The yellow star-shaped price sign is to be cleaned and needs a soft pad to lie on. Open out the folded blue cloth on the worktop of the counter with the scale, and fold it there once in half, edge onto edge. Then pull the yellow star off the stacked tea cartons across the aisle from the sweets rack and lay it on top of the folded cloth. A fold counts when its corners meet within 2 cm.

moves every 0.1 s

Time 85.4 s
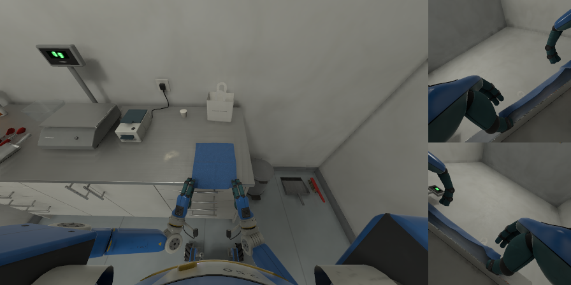C548 R523655322478521595495402520040t515520625i521574625m504575625e569628210 L475655323525521595495598480041t515481625i521426625m504425625e400615262 E500548

R500493496 L500493496
R500492498 L500492498
R501492500 L501492500e496496504
R501494500 L501493500e497497505
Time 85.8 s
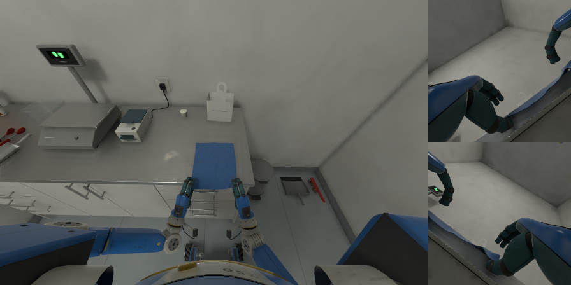C548 R523652322478521595495402520040t515519624i521574625m504575625e569627208 L475652323525521595495598480041t515481625i521426625m504425625e399614262 E500548

hold
R500498499
hold
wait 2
R501498496
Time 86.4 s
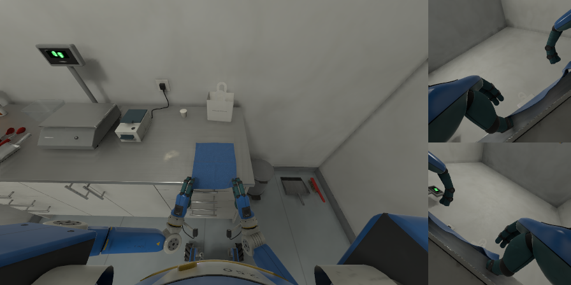C548 R523652322478521595495402520040t515519624i521574625m504575625e569627208 L475651323525520595495598480041t515481625i521426625m504425625e399613263 E500548

R501498493
R500497492
R500495494
R500493497
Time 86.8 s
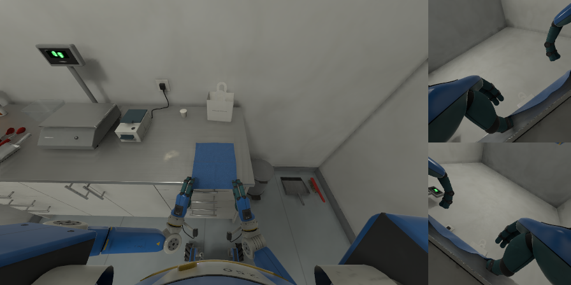C548 R523651319478521595495402520040t515519624i521574625m504575625e570627206 L475651323525520595495598480041t515481625i521426625m504425625e399613263 E500548

R500492499
R501494502
R501496505
R501496507
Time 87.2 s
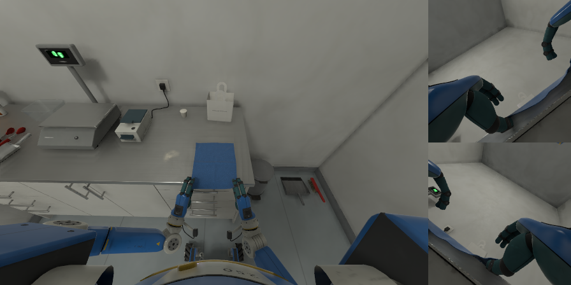C548 R523648320478521595495402520040t515519624i521574625m504575625e570627205 L475651323525520595495598480041t515481625i521426625m504425625e399613263 E500548

R500497506
R500498503
hold
hold
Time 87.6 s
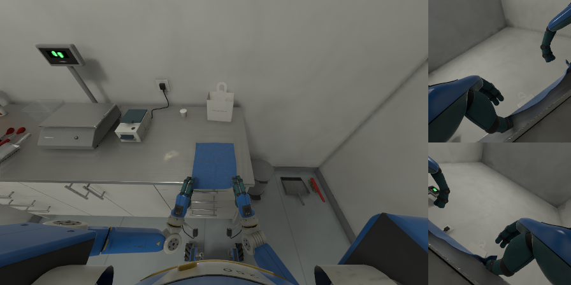C548 R523648322478521595495402520040t515519624i521574625m504575625e570627207 L475651323525520595495598480041t515481625i521426625m504425625e399613263 E500548

R501500495
R500502491
R499506492
R499509495
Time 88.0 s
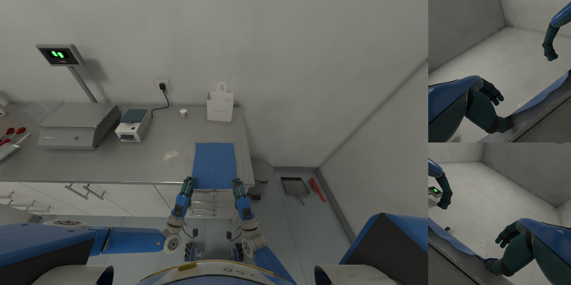C548 R522650320478521595495402520040t515519624i521574625m504575625e570627206 L475651323525520595495598480041t515481625i521426625m504425625e399613263 E500548

R498512499
R496512502
R491510504
R487508504
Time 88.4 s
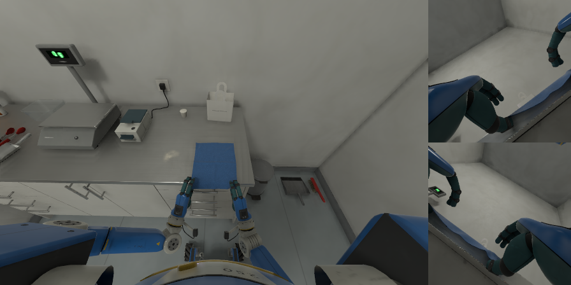C548 R519655321478521595495402520040t515519624i521574625m504575625e567628209 L475651322525520595495598480041t515481625i521426625m504425625e398613263 E500548

R486506504
R487504503
R493502501
R498500500
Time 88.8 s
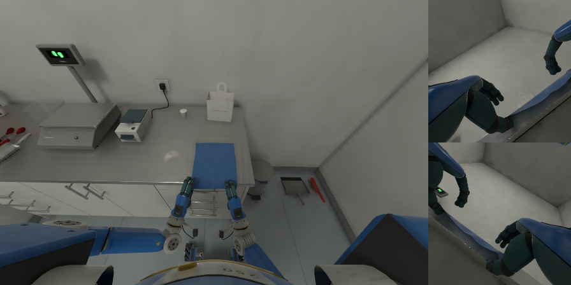C548 R515657322478521595495402520040t515519624i521574625m504575625e564629212 L475651322525520595495598480041t515481625i521426625m504425625e399613263 E500548

hold
hold
R500495501
R499492502
R499489502
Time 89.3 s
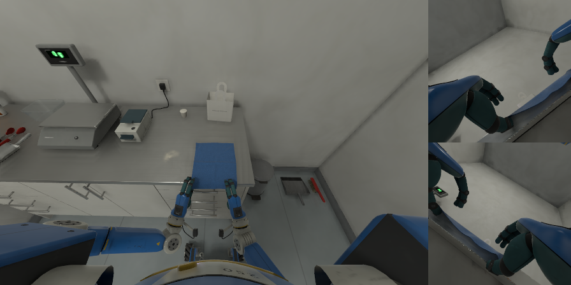C548 R515656323478521595495402520040t515519624i521574625m504575625e564629212 L475651323525520595495598480041t515481625i521426625m504425625e399613263 E500548

R500488500
R502487499
R504488499
R507492499
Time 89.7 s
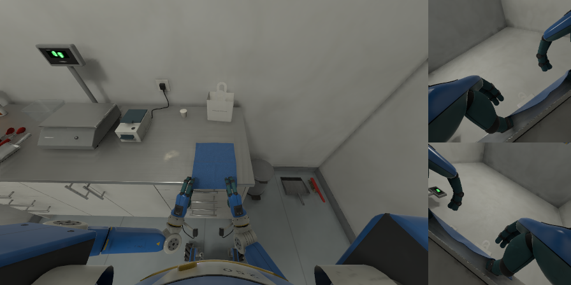C548 R515651323478521595495402520041t515519624i521574625m504575625e564629209 L475651323525520595495598480041t515481625i521426625m504425625e399613263 E500548

R510495499
R512498498
R512498498
R511498498
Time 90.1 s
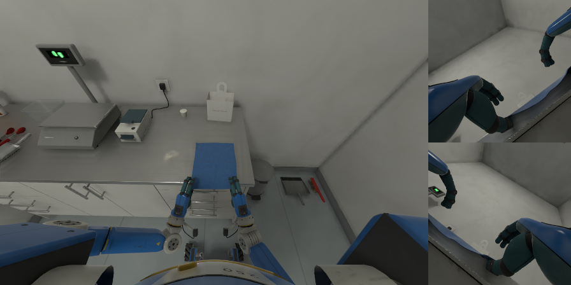C548 R520650323478521595495402520040t515519624i521574625m504575625e567628208 L475651323525520595495598480041t515481625i521426625m504425625e399613263 E500548

R511499498
R507499499
hold
hold
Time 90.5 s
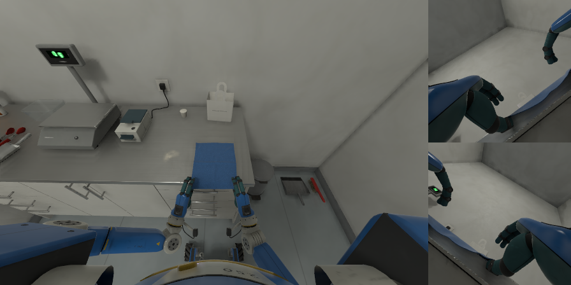C548 R522650323478521595495402520040t515519624i521574625m504575625e569628208 L475651323525520595495598480041t515481625i521426625m504425625e399613263 E500548

hold
R500500498t500505500i500496500m500495500 L500499499t500493499i500504500m500505500
R501501498 L500500499
Rt500505500i500496500m500495500 Lt500494500i500504500m500505500
R501501499t500504500i500496500m500495500 L500500499t500497500i500504500m500505500
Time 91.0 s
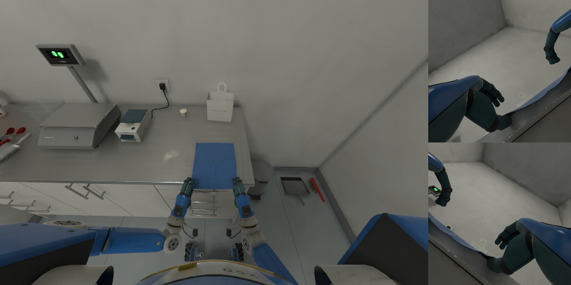C548 R522651322478521595495402520031t515524624i521571625m504570625e569628208 L475652323525520595495598480030t515475624i521430625m504430625e399613263 E500548

R500501499t500504500i500496500m500495500 Lt500497500i500504500m500505500
R500501499t500504500i500496500m500495500 L501500499t500496500i500504500m500505500
R500501498t500504500i500496500m500495500 L501500499i500504500m500505500
Rt500504500i500496500m500495500 Lt500496500i500504500m500505500
